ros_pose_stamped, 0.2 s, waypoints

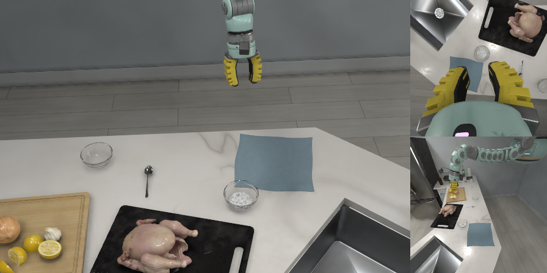R 708 -309 484, 26 -17 -95, -55 -83 0, 32. Camera 1414 -1152 1279, -53 52 -67, 72 69 -3
pose: {position: {x: 0.7075, y: -0.3093, z: 0.4843}, orientation: {x: 0.945, y: -0.286, z: 0.150, w: 0.047}}
gripper: {position: 0.0323}

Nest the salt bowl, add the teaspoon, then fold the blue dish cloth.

pose: {position: {x: 0.7074, y: -0.3095, z: 0.4633}, orientation: {x: 0.945, y: -0.286, z: 0.150, w: 0.047}}
gripper: {position: 0.0307}
